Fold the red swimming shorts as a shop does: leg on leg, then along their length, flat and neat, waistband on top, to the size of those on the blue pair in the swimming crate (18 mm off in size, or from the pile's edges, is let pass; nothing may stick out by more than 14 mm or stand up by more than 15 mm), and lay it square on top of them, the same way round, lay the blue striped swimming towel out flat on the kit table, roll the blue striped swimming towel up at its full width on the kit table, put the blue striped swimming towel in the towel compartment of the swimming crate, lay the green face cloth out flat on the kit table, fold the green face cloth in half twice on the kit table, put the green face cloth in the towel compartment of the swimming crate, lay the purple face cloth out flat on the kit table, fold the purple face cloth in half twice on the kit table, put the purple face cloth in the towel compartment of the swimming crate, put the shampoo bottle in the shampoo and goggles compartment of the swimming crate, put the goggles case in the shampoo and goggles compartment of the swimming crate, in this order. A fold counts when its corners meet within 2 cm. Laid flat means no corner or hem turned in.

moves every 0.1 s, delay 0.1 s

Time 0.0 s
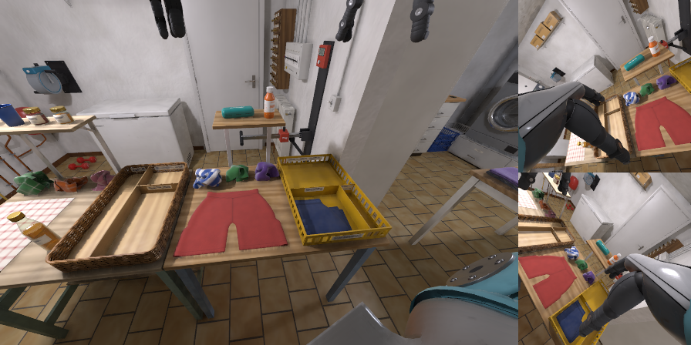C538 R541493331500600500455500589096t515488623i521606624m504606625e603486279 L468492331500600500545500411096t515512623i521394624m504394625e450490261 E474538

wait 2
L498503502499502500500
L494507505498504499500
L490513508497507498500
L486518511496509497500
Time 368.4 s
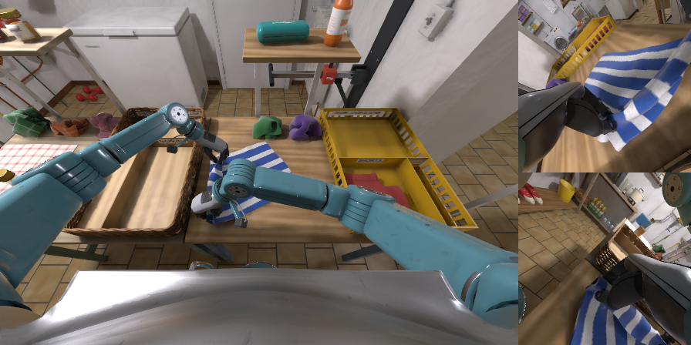C557 R463625296500600500400500499003t516541623i521558625m505560625e557586286 L460628351497600501400497499002t515466626i522449626m504449626e406567291 E500557

R507488500500500499500 L510478500500500498500
R507487500 L510476500i497512495
R505490500 L508481500499501498500
hold
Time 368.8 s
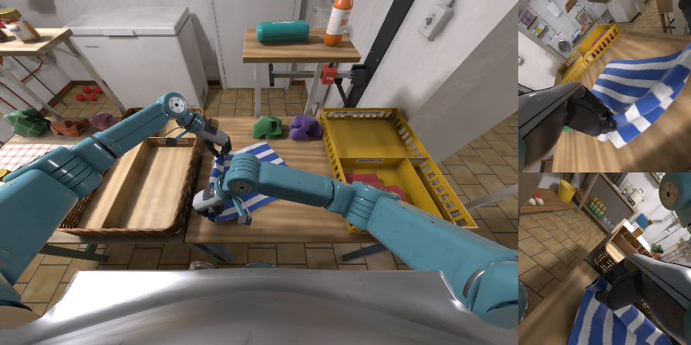C557 R466620296500600500400500499003t516541623i521558625m505560625e559584288 L464618351499600501400499499002t515466626i521450626m504449626e405564293 E500557

L501498500500500500500
Lt503477492
hold
hold
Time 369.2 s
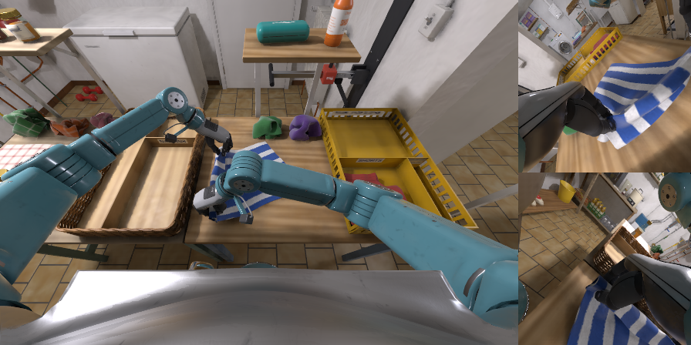C557 R466619296500600500400500499003t516541623i521558625m505560625e559584288 L465617351499600500400499499002t514466626i520450626m504449626e405564293 E500557

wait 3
R509485501 L513490499500500498500
R518471502 L527480498500500496500
R524464502 L534475498500500496500e509493509
R526465502 L533477498500500496500
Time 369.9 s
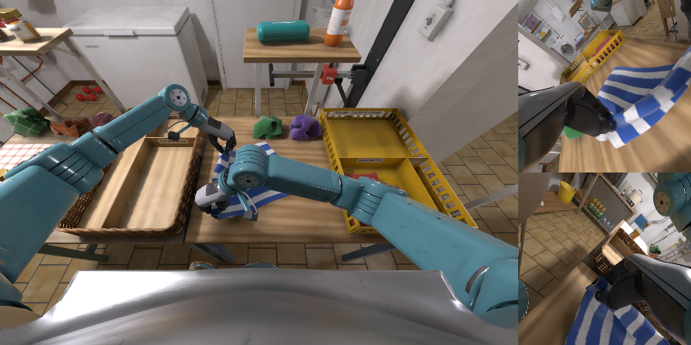C557 R470613296500600500400500499003t516541623i521558625m505560625e563582290 L471613350502600500400502499001t514466626i520450626m504449626e407563294 E500557

R527465502 L532477498500500496500
R528465502 L533478498500500496500
R531465501499500501500 L534477498500500495500
R534465501499500502500 L534477499500500494500
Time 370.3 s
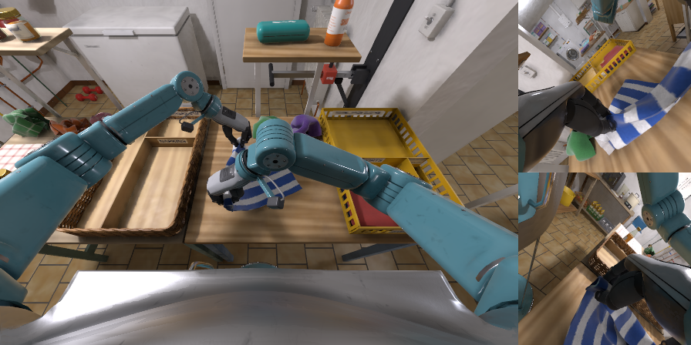C557 R481598297500600501400500499003t516541623i521558625m505560625e571577293 L485603349508600500400508499001t514466626i520450626m504449626e412560298 E500557

R537464502500500503500 L535477499500500494500
R539464502500500503500 L536478499500500495500
R541465501500500502500 L535479499500500495500
R541466501499500502500 L535480499500500494500e519492507
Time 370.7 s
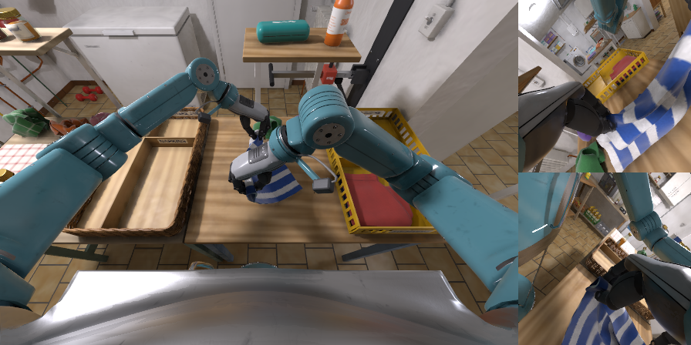C557 R496583298496600500400496499003t516541623i522558625m505560625e584571294 L500593349515599500401515499001t514466626i520449626m504448626e420559301 E500557

R540468501499500503500 L534481499500500494500
R539470501499500503500 L533483499500500494500
R539473501500500503500 L533485500501500495500
R540474501500500503500 L534486500501500495500
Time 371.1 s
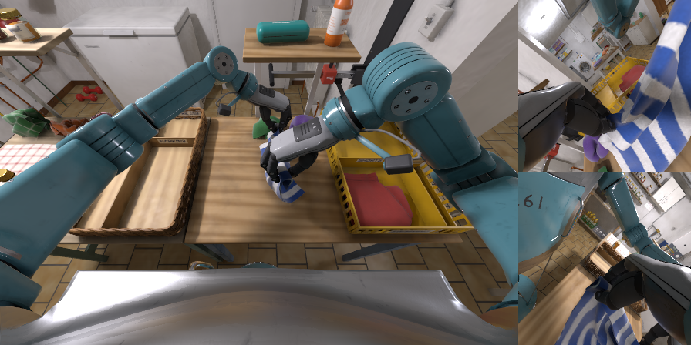C557 R513569298491600500400491499003t516541623i522558625m505560625e599564290 L515585349523597500403523499001t514465626i520449626m504448626e429556304 E500557

R541475501499500504500 L536487500500500495500
R541476500499500504500 L536487500500500495500
R539478500499500504500 L533488500500500495500
R534481500500499504500 L529490500501500495500
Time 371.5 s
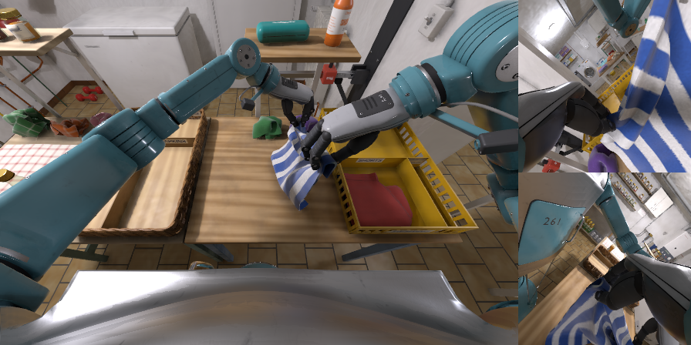C557 R530558299486599500401486499003t516541623i522558625m505560625e613558281 L530579349530595500405530499001t514465626i520449626m504448627e440554306 E500557

R525486500500499504500 L521494500501500495500e514496500
R517491500500500503500 L514496501500499495500e507496501
R508495500 L506499501
hold
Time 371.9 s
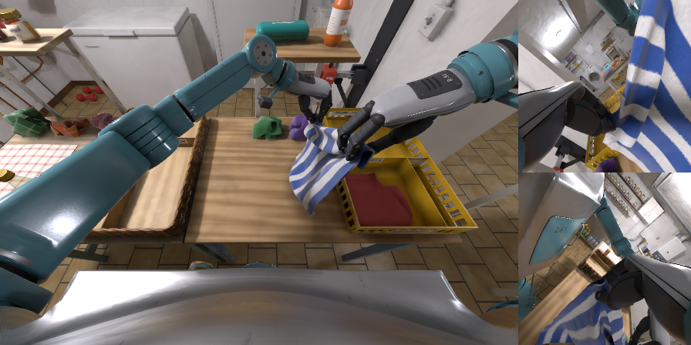C557 R541552299480598500402480499003t516541623i522558625m505560625e620555272 L540576349536593500407536499001t514465626i520449626m504448626e447552306 E500557

hold
R500500500
hold
R499501500 L499501501
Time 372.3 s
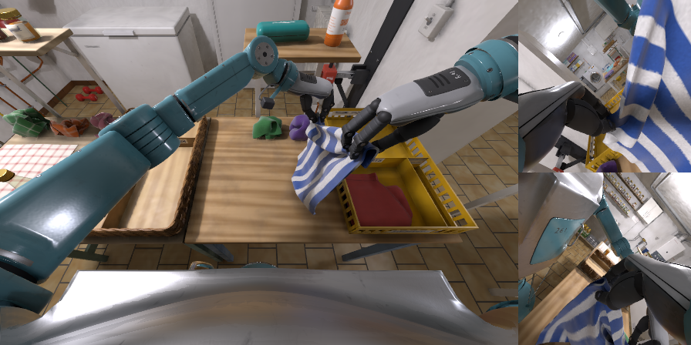C557 R542552299480598500402480499003t516541623i522558625m505560625e621555272 L540576349537593500407537499001t514465626i520449626m504448626e447552306 E500557

R495506500 L495506501501500501500
R490512499 L491513500501500502500e492503501
R484519499 L486520500500500502500e487506500
R479524500 L481524501500500502500
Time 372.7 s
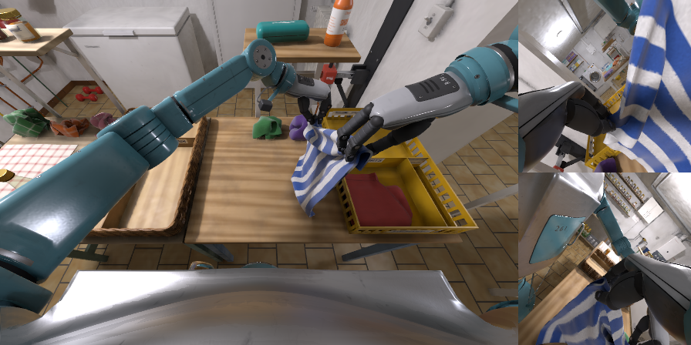C557 R540554299480598500402480499003t516541623i522558625m505560625e620556272 L539578349536593501407536499001t514465626i520449626m504448626e445553306 E500557

R475526500 L479525501500501503500
R473527499500500499500 L479524500500500504500
R469529499500500498500 L478523500500500505500
R465530499500500498500 L477522500500500505500
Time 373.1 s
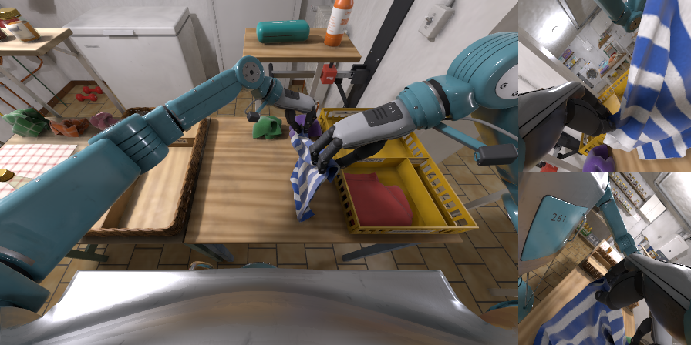C557 R530565299481598500402481499003t516541623i522558625m505560625e615562274 L530588349532595501405532499001t514465626i520449626m504448626e439557305 E500557

R462532500500500498500 L476522500500500505500
R462533500501500498500t501511496 L475523500500500505500
R462533499501500497500 L475522500500500505500
R462532499 L476521500500501505500
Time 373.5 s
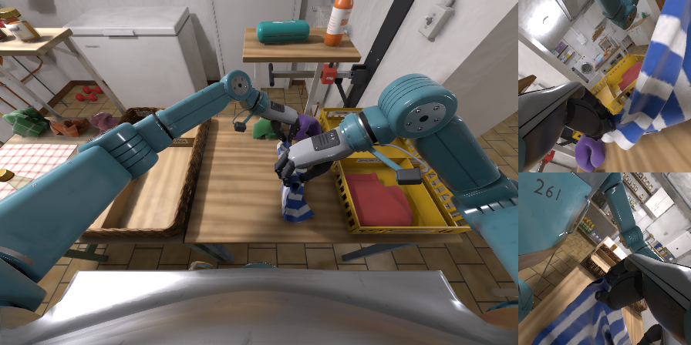C557 R516578298484599499401484499003t516541623i522558625m505560625e605571280 L520598349525597501403525499001t514465626i520449626m504448626e433560303 E500557

R463532500501500498500 L476522500499501505500
R464532500501500497500 L476522500499500505500
R464532499500500497500 L475522500500500505500
R463532499500501497500 L475522500500500505500
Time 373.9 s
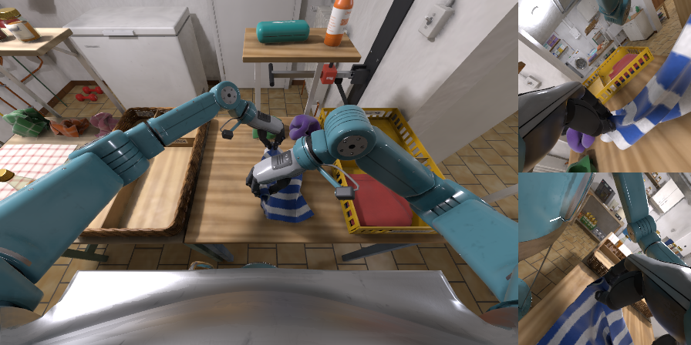C557 R501592298488599500401488498003t516541623i522558625m505560625e592578284 L509607349518598500402518499001t514465626i520449626m504448626e427563301 E500557

R464532500501501497500 L475522500500500505500
R465531500501500498500 L476522500500500505500
R466530499501500498500 L477520500500500505500
R466529499501500497500 L477519500500500505500
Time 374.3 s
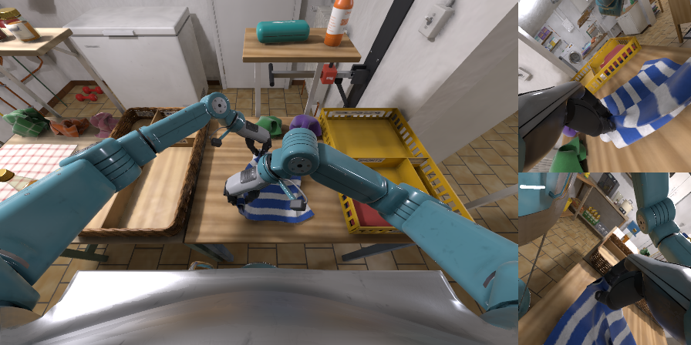C557 R486605298493600499400493499003t516541623i522558625m505560625e578584285 L499616349511599500401511500001t514465626i520449626m504449626e423566299 E500557

R467527500 L477518500500500504500
R468525500500500498500 L477516500500500504500
R469524500500500498500 L478514500500500504500
R470523500501500498500 L479514500500500503500
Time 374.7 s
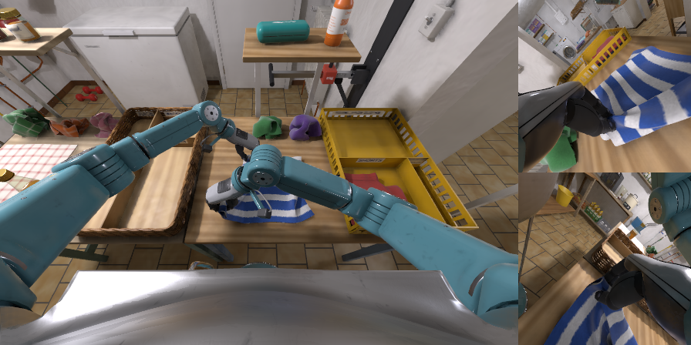C557 R472617298496600499400496499003t516541623i522558625m505560625e565587284 L488624349505600500400505499001t514465626i520450626m504449626e419567296 E500557

R471522499501500498500 L480514500500500503500
R473520499500500498500 L482512500500500503500
R483512500 L488507500
R494504500
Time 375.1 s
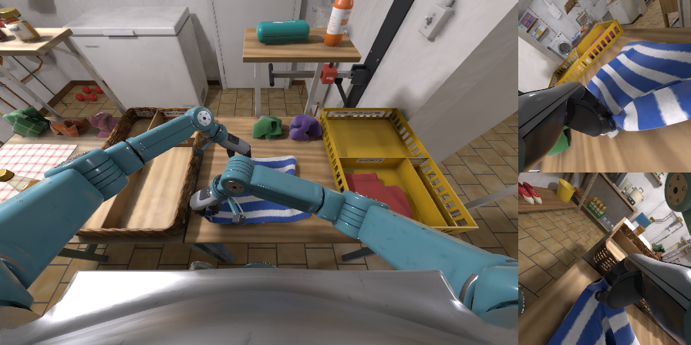C557 R460627298500600500400500499003t516541623i522557625m505559625e552588283 L480630349500600500400500500001t514465626i520450626m504449626e416569295 E500557

hold
hold
hold
hold
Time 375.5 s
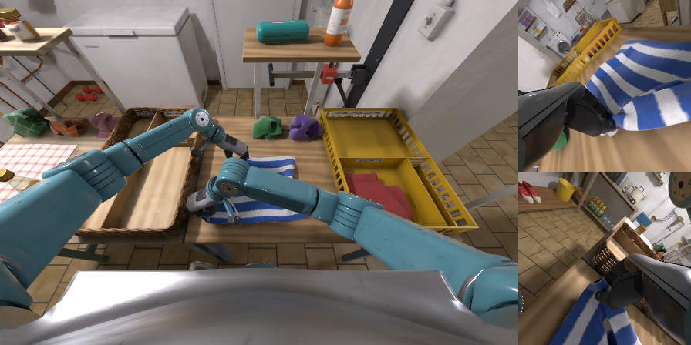C557 R458628298500600500400500499003t516541623i522557625m505559625e551588283 L479630349500600500400500499001t514466626i520450626m504449626e415569294 E500557

hold
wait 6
L500501501500500503500t502478492i500512495m500507496
L500501502500500506500t502483495i500508497m500504497
L500502502500500507500t501495498i501494501m500495499
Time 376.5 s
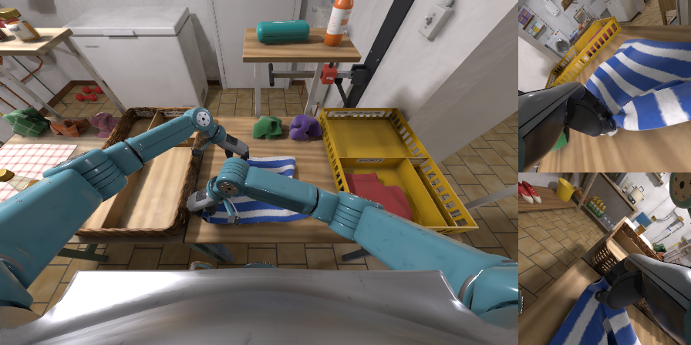C557 R458628298500600500400500499003t516541623i522557625m505559625e551588283 L479630349497600500400497499001t515465626i521450626m503449626e415569295 E500557

L500502501500500507500t500495499i500497500m501497500
L500502500500500506500t501501498i500491499m501492499
L500502500500500504500t501498499i500496499m501497500
L499504500500500503500t501504498i500491498m500492499
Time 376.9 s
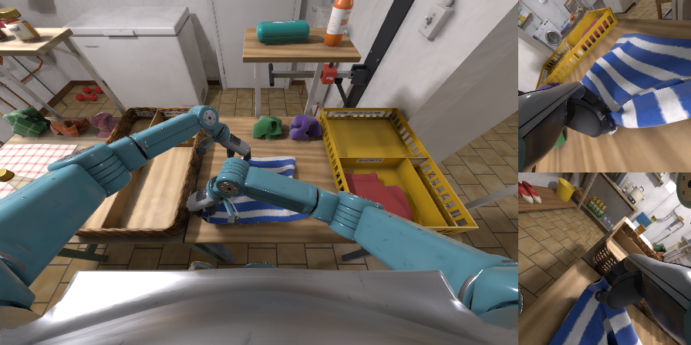C557 R458628298500600500400500499003t516541623i522557625m505559625e551588283 L478631349488599500401488500008t515465625i521443625m504442625e418567297 E500557

L498505500t500503499i500494499m500495500
L498506500500500501500t500508500i500489499m500489500
L498506500500500501500t500511501i499484499m500485500
L498506500500500502500t500515501i499479499m500479499
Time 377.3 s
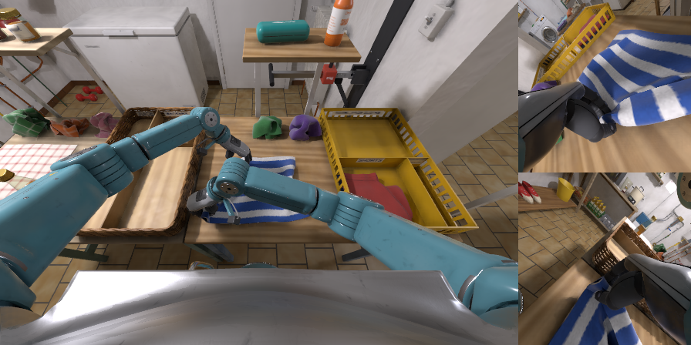C557 R458628298500600500400500499003t516541623i522557625m505559625e551588283 L477633349486599500401486499021t515470624i521434624m504434624e419567297 E500557

L498506500t500517500i499475498m500475498
Lt500518500i499475498m500471498
Lt500518500i499474497m500468498
Lt500513500i500479497m500473498
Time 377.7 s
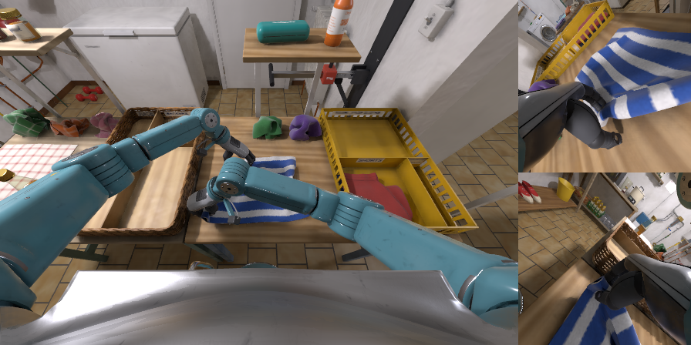C557 R458628298500600500400500499003t515540623i522557625m505559625e551588283 L477634349485599500401485499068t515491625i520405622m505410621e419567297 E500557

Li500488499m499480499
Li501497501m498486500
Li501504503m497490502
Li501508503m497492502
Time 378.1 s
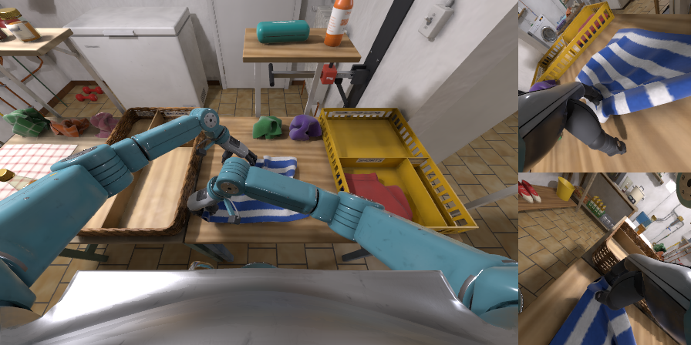C557 R459628298500600500400500499003t515540623i521557625m505559625e551588283 L477633349486599500401486500093t515501624i521389621m506396621e419567297 E500557

Li500510503m497496503
Rt502511496 L500503500500499501500t500498500i500509503m498501503
R500499499500500500500t501505498i499496498m500499499 L499496500500499498500t500501500i500507502m499503502
Rt500496501i500502500m499502500 L498490500500500496500t500502500i500507501m499506501
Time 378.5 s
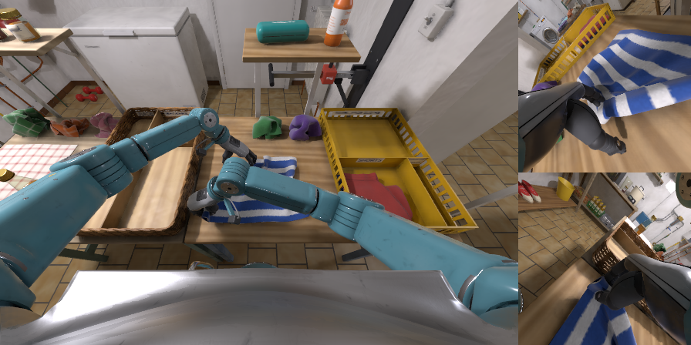C557 R459628298500600500400500499003t515540623i521557625m505559625e551588283 L477633349487599500401487499087t515500624i521398624m505398625e418567297 E500557

R502499499t500486502i500511501m499509501 L499486500500500494500i500507501m499506501
R503498499500500499500t500490502i500505501m500503501 L501484500500500494500i500503500e491495499
R504497500t500488500i500508500m500507500 L502486500m500501500e494494501
R504493501t500497500i500501500m500501500 L503488501500500498500t500501500i500498500m500499500e498495502
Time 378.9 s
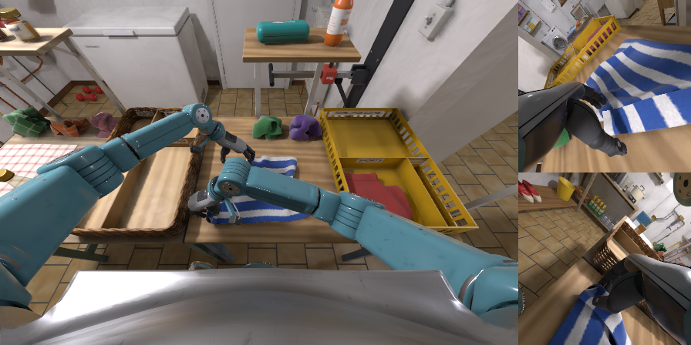C557 R460627298501600500400501499020t515529625i521565626m504565626e552588283 L477627349496600501400496499083t515502624i521405625m504404626e414567296 E500557

R506485502500500502500t500494500i500506500m500506500 L504490501
R508478502500500503500t500498500i500502500m500502500 L507490500t500501500m500499500
R511481502t500493500i500507500m500507500 L509490500500500499500
R515487503t500498500i500502500m500502500 L511491501t500501500i500499500m500499500
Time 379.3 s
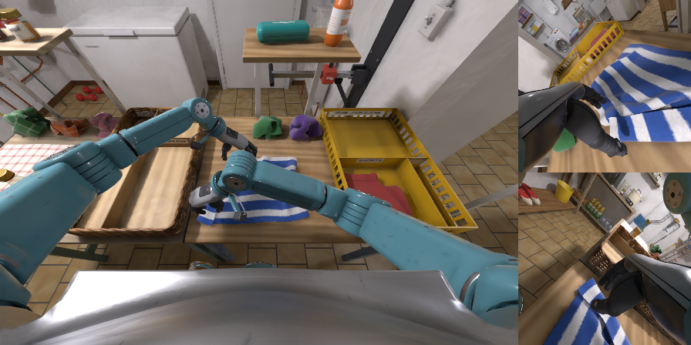C557 R462620298498600500400498499030t515524624i521569625m504570625e555587285 L480623349497600501400497499085t515504624i521403625m504403626e414565296 E500557

R520491504t500493500i500507500m500506500 L512491501500500499500
R525492503t500498500i500502500m500502500 L514492501500500499500t500501500i500499500m500498500
R531493503t501493500i500507500m500507500 L515493501
R536494504t501498500i500502500m500502500 L516495501500500499500t500501500i500499500
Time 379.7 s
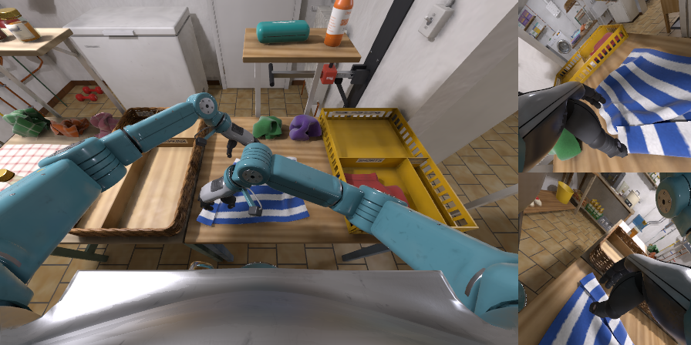C557 R472616300498600500400498499041t515519624i521575626m504575626e562587286 L485619350498600501400498499088t515505624i521402625m504402626e416564298 E500557

R541496505t500493500i500507500m500507500 L518495501
R545497504t500498500i500502500m500502500 L519496502500500499500t500501500i500499500m500499500
R550498504t500493500i500507500m500507500 L521497502500500499500
R547499504t500489500i500510500m500510500 L519498502500500499500
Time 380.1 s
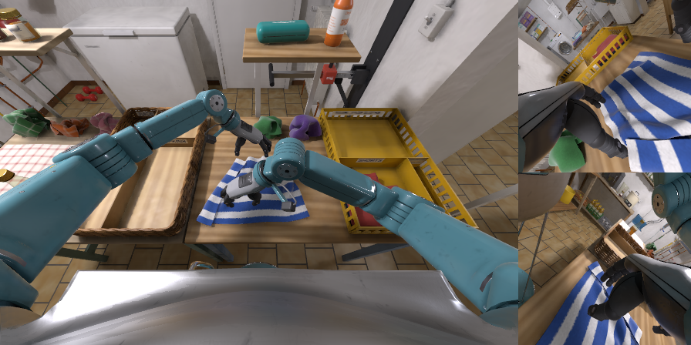C557 R489614302498600500400498499052t515514625i521581626m504581626e578585284 L493617350500600500400500499090t515506624i521400625m504401626e422563300 E500557

R528500502t500484500i500515500m500515500 L511499501
Ri500512500m500512500
R499500500
hold
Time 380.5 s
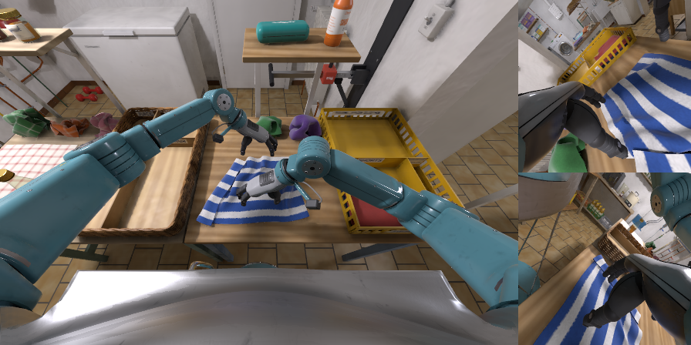C557 R499614302498600500400498499083t515498625i521596626m504596626e589583280 L497617351500600500400500499091t515506624i521400625m504400626e426563301 E500557

Rt500499500 B500498500
B500488500
B501472501
R503500500500500500500 B501458501
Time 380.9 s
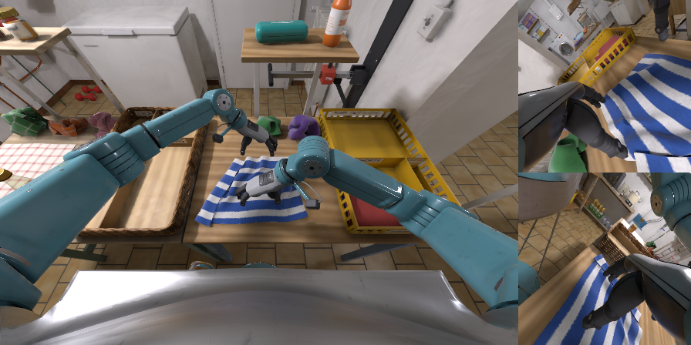C557 R500614302499600500400499499086t515496625i521597626m504597626e589583280 L497617351501600501400501499091t515506624i521400625m504400626e426563301 E500557

B501451501
B501452502
B501461502
B500476501
